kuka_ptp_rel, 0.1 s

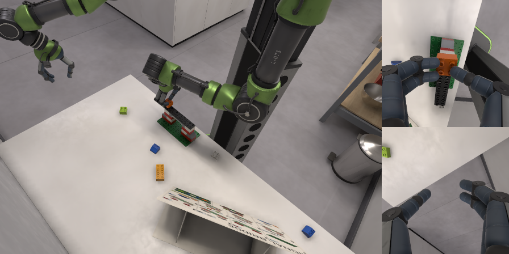R joints 0 51 24 -1 -116 -1, 646 -227 963, -1 0 -100, 100 1 -1, 46, tips 0 -33 146, 12 31 146, -12 31 146. L joints -47 -7 98 39 -99 80, 249 -60 885, 1 -1 -100, -87 -49 0, 15, tips 0 15 128, 12 -16 131, -12 -16 131. Torso joints 776. Base. Camera 464 594 1629, -28 -53 -80, -94 34 11

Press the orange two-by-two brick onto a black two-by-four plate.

R: PTP_REL {A1 -0.01, A2 -0.05, A3 0.10, A4 0.00, A5 -0.05, A6 0.01}
L: GRIP(0.1)
